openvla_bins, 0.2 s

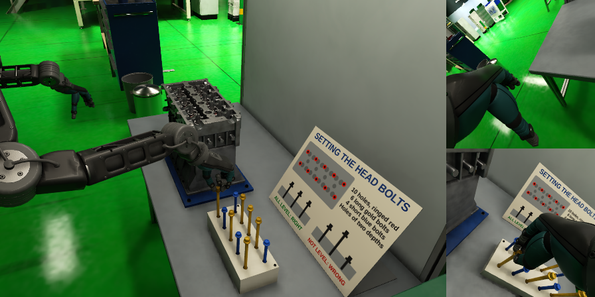R -16 110 951, 0 84 54, 93 -19 31, 5, tips 15 37 124, 24 55 125, 7 58 125, -10 40 61. L -596 -163 1404, 0 84 54, -31 51 -80, 96, tips 15 12 123, 21 -106 124, 4 -106 125, -13 -107 122. Camera 782, 0 -84 -54

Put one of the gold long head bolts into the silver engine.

128 122 124 128 128 128 0 128 128 128 128 128 128 128 128 128 128 128 127 128 128 128 128 128 128 255 128 128 128 128 128 128 128 128 128 128 128 128
